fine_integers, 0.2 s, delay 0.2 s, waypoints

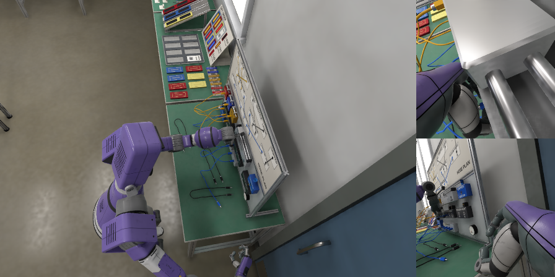R 475 -264 120, -10 86 -50, 80 37 47, 12, tips 18 28 106, 18 66 108, 6 43 74, -10 40 66. L 579 310 150, 25 -33 -91, 1 -94 34, 10, tips 18 -29 107, 18 -64 108, 7 -44 72, -10 -40 65. Base. Camera 167 -446 1576, 17 50 -85, 98 -19 8
47503,-26447,12000,-9974,-21178,-11442,1180,1760,2797,10615,1769,6624,10781,648,4330,7380,-997,3992,6612,57860,31022,14961,27722,755,3532,978,1756,-2944,10656,1769,-6424,10759,663,-4420,7222,-982,-4019,6490,0,0,0

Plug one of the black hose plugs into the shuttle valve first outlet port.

47503,-26437,11958,-9974,-21176,-11440,1209,1756,2794,10607,1770,6625,10777,648,4322,7318,-998,3982,6555,56623,31019,15318,27758,756,3451,970,1698,-2914,10698,1788,-6441,10742,662,-4349,7396,-982,-4028,6535,19,55,-6
